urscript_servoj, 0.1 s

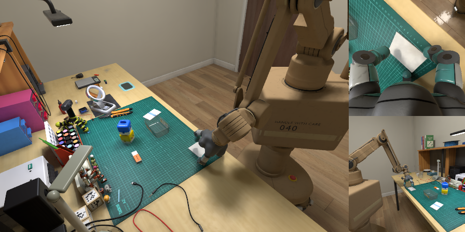R joints 39 57 159 -31 91 -88, 369 -413 774, -34 -39 -86, 56 65 -52, 73, tips 0 -48 120, 40 23 119, -41 23 119. Torso joints 80. Camera 881 -394 1327, -77 -20 -60, -19 98 -7
servoj([0.6720, 0.9951, 2.7753, -0.5433, 1.5887, -1.5385])
rq_move(114)
set_thumb([0.000, -0.048, 0.120])
set_index([0.040, 0.023, 0.119])
set_middle([-0.041, 0.023, 0.119])
set_torso([0.080])

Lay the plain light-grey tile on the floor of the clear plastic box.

servoj([0.6728, 0.9986, 2.7776, -0.5441, 1.5886, -1.5396])
rq_move(120)
set_thumb([0.000, -0.045, 0.120])
set_index([0.038, 0.022, 0.120])
set_middle([-0.038, 0.022, 0.119])
